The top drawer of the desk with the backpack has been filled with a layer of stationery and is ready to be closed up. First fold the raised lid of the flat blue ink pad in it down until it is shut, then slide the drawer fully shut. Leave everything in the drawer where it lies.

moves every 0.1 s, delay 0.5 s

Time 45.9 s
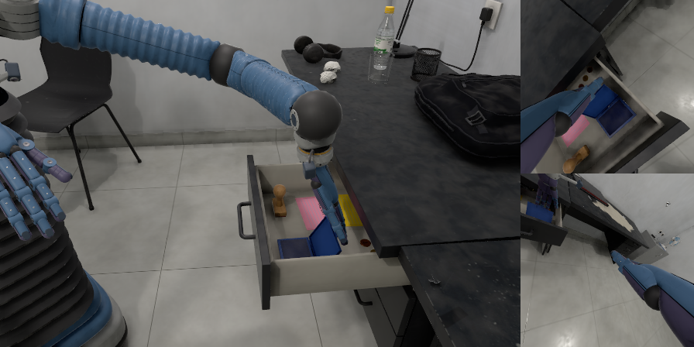C533 R409588365499600500577500436031t562620584i527661611m504672617r482663612e326580285 L514627396444582494418443490031t562379583i527339611m504327617r482338612e476582512

R513532508497488496500e490474486 L476497498500500503500
R517540509497485494500e489486490 L479500498500500505500e500504499
R519542510497484494500 L481504498500501506500
R521541509497484494500 L485506497499500507500
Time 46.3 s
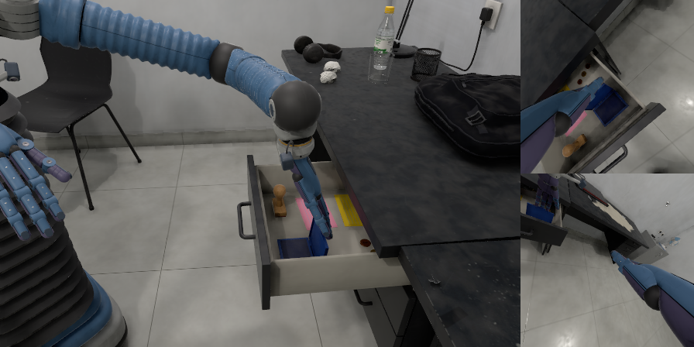C533 R408588365499600500577500436031t562620584i527661611m504672617r482663612e326580285 L505623395444583493418444490031t562379583i527339611m504327617r482337612e475582514

R521541508498484493500e487532506 L487510498499500507500
R523541507499484493500 L491512499499500506500
R524542508499484493500 L495512499499500505500
R526541507499485493500e491521506 L497511500500500504500
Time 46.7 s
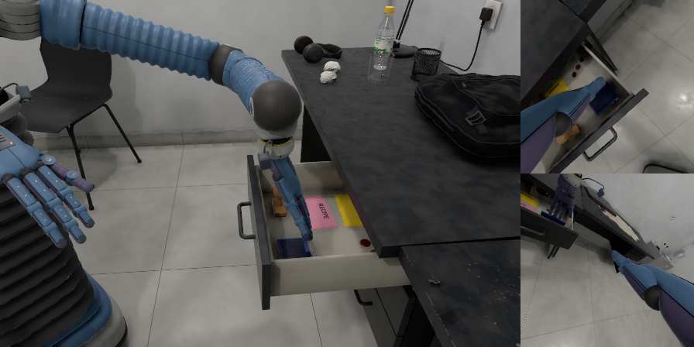C533 R414599368504600496585494447031t562620584i527661611m504672617r482663612e324574282 L495623394441581493420441490031t562379583i527339611m504327617r482337612e475584515

R526541507499485492500 L499506500500500502500
R527540506500485492500e494517506 L499490500500500500500
R527541507500485493500 L498473501500500498500
R528539508500486493500 L499457507500500496500
